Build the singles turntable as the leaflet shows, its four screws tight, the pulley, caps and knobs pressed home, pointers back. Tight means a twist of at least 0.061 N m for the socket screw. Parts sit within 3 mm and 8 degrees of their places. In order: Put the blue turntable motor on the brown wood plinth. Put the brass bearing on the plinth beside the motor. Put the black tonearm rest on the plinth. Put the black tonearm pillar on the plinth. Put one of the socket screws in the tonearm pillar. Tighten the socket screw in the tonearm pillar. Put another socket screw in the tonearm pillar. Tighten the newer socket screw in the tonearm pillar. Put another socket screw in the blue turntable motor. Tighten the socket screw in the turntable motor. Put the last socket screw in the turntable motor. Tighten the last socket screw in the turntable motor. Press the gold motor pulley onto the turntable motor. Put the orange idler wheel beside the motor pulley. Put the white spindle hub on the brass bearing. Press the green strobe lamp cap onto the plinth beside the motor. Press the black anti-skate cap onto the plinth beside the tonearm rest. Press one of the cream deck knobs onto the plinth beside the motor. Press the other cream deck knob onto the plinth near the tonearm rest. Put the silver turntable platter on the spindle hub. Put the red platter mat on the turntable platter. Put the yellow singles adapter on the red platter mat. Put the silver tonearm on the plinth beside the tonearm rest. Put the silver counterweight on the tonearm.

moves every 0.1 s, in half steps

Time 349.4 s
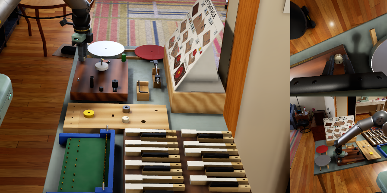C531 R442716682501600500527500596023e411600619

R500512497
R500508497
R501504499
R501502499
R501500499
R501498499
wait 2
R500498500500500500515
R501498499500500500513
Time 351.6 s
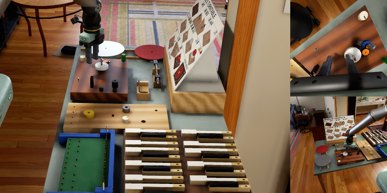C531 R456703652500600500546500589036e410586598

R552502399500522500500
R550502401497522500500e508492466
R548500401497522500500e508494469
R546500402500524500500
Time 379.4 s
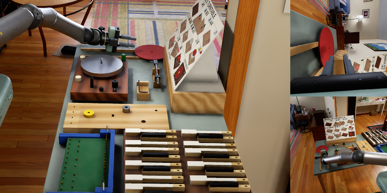C531 R498712725598516516515401503024e395658651

hold
R500500500500500500540
R500500500500500500540
R500500500500500500540
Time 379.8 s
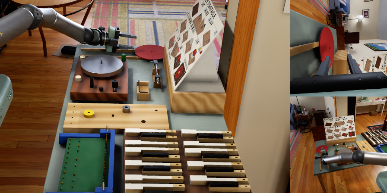C531 R498712725598516516515401503060e395659651

R500500500500500500540
R500500500500500500537
hold
hold
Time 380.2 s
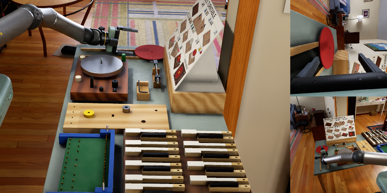C531 R498712725598516516515401503106e395659651

R499504501
R499508504
R503508503
R507504501
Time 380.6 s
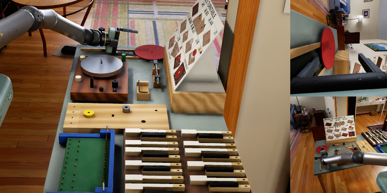C531 R498714725598516516515401503106e396660651

R511502503
R514502503
R514502500
R514502500
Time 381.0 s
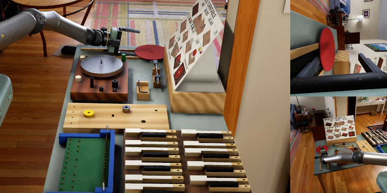C531 R501714726597516516515401503106e398662650

R513502501
R511502503
hold
R506502500
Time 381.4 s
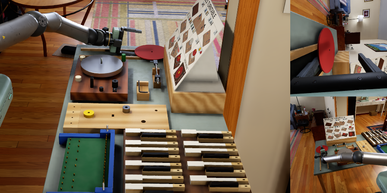C531 R502714726597516516516401503105e400664649

hold
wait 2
R504502499496500516460
R503502500495500531460
R499500499496500524460
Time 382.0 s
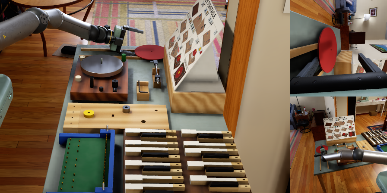C531 R503714726596524515524403505106e402660648

hold
hold
R500494500
R500474500500500500460
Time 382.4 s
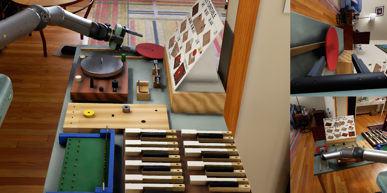C531 R503713726594531515530405506066e403657648

R500450500500500500460
R496424496501500499460
R489414486500502497475
R469428463500502494500
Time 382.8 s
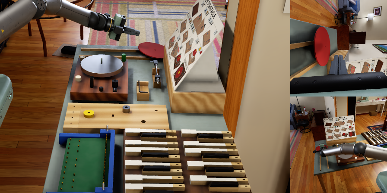C531 R501699725594530515529405506000e400644648

R449454441500504494500
R437476427501506493500
R436492423500506492500
R437500424500506492500e435450495
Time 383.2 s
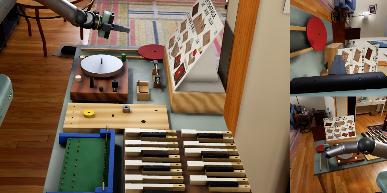C531 R491692712596526513525403505000e383625648

R439500425501506490500e442460493
R439500425500506489500
R437498424500506489500
R435498424500506489500
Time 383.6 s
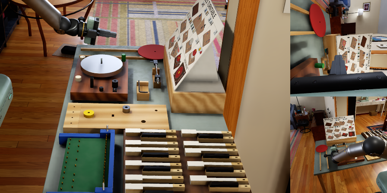C531 R475692694598517509517402503000e371617646

R435500424500506489500
R435500424501506490500
R436500425501506490500
R436500425500504489500
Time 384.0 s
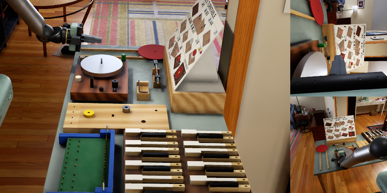C531 R461691677599510506510401502000e360612643

R435504424500504489500
R442518431501504490500e455510503
R452534444501504493500e462528513
R469538466
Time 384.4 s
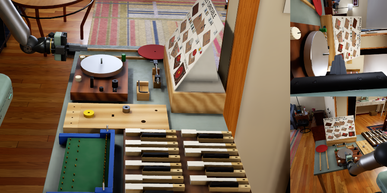C531 R450694663600504504504400502000e350613643

R487534485500502497500
R497522497
R499512501
R500506500
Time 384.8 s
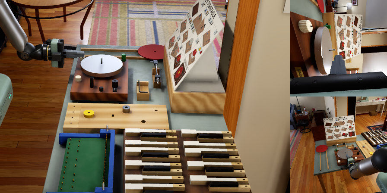C531 R447700660600502503502400501000e349618645

hold
hold
hold
R509484511500500500526
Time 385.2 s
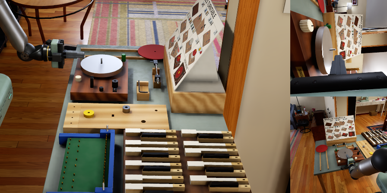C531 R447700660600502503502400501000e349618646

R519468524
R537470545500498503500
R554480565499496504500
R565490573499496504500
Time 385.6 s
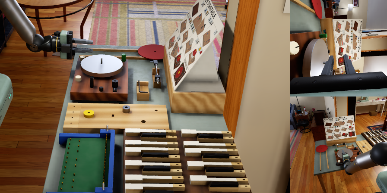C531 R456694671600504505504400502026e355615645

R567496575499494504500
R567502577500492506500
R563504579500492506500
R560506579500494506500e541534515
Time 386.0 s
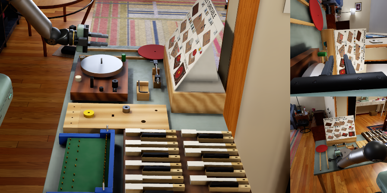C531 R470694688599508509508400503026e365620647

R561504580500494506500
R564504580500492506500
R567504580500492506500
R564504580499492504500
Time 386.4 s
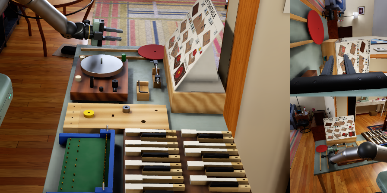C531 R485695706598511513511401503026e376628650

R564510580499492504500
R563524576500492506500
R561538569501492504500
R547556555500494503500
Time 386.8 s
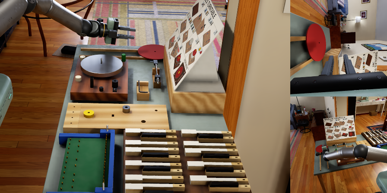C531 R498701722597514518514401504026e391643651

R530568538500494503500
R514558523
R504540510
R500524503
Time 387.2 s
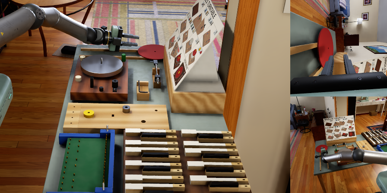C531 R501711726597515519515401504026e398658650

R500512500
R501506499
hold
R500502500
hold
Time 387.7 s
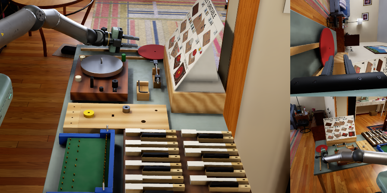C531 R501712726597515520515401504026e398659650

R500500500499500501540
R500500500500500500540
R500500500500500500540
R500502500500500500540
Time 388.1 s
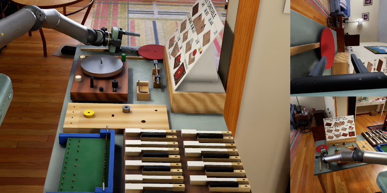C531 R501713726597516520515401504066e398659650

R500498500500500500540
R500500500
hold
R500502500
R501504499
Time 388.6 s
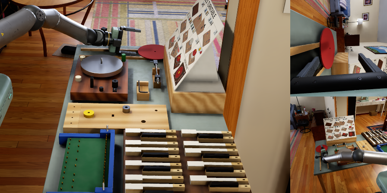C531 R501713726597516520515401504106e398659650

R504506501
R506506503
hold
hold
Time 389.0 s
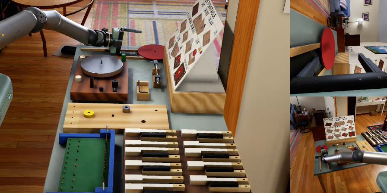C531 R502714726597516520515401504106e399661650

R503502500
R506502500
R510502501
R511504503
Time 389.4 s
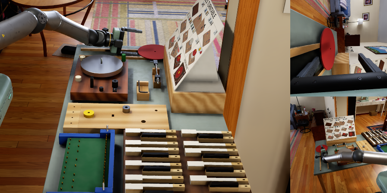C531 R503714726597516520515401504106e400661650

R514504503
R516504501
R518504501
R514502500
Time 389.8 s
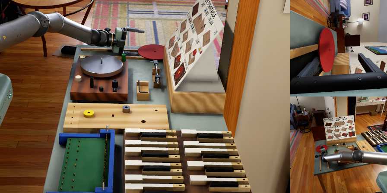C531 R506714727597516520516401504105e402664648

R511502500
hold
hold
hold
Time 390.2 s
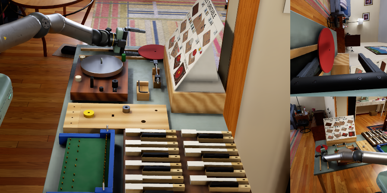C531 R506714727597516520516401504106e403665648

R503502500496500516460
R500502500493500530460
R497502500496500524460
R497496503499500510460
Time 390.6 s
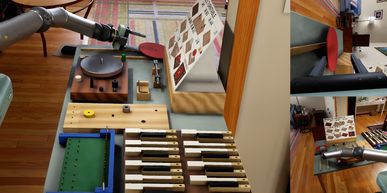C531 R506714727593531519530405507064e406659647

R499498501499500501460
R499498501500500500465
hold
hold
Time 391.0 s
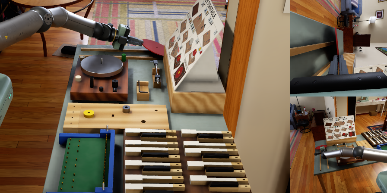C531 R506714727593532519531405508003e406659647

R501474499
R501448499
R501420499
R497412494499500499500
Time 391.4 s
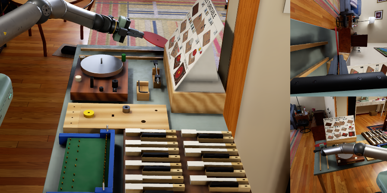C531 R507701727593532519531405508003e405650647

R481420479500502497500
R464440459500504494500
R447464445500504492500
R437480432500506492500
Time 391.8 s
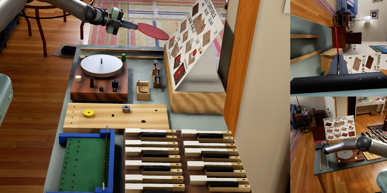C531 R498690717595527518527404507003e395630646

R433490428500508492500
R433494428501508490500e435450495
R432496427501508487500
R432498427501506487500
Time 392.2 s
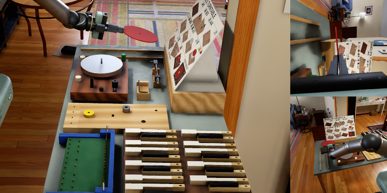C531 R483688701597520513519402505003e380618645

R433498425501506487500
R433498425501508487500
R435498424501508487500
R433498423501508487500
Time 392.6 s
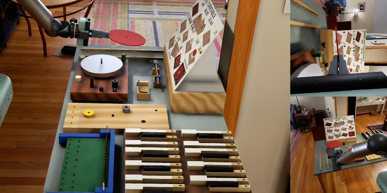C531 R468688684599511509511401503003e367612643

R433500423501506487500
R433502425501506487500
R436508428501506487500
R439518434501506490500
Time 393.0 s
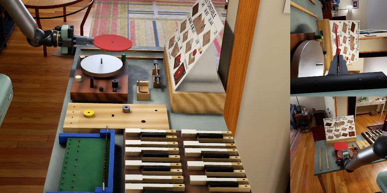C531 R454689668600503505503400502003e358609641

R443536441501504490500
R453548451501504490500e463546523
R472546472
R490534490500502497500
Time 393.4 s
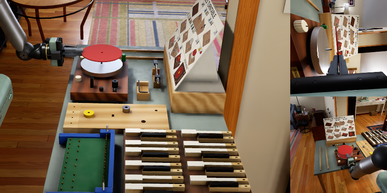C531 R446698660600498503498400501003e351616645

R499520499
R499510501
R500504500
hold
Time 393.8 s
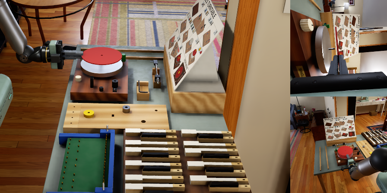C531 R446700660600497503497400501003e351619646

R500500500
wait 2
R501502501500500503500
R500506503
R499506501500500503500
R500506500
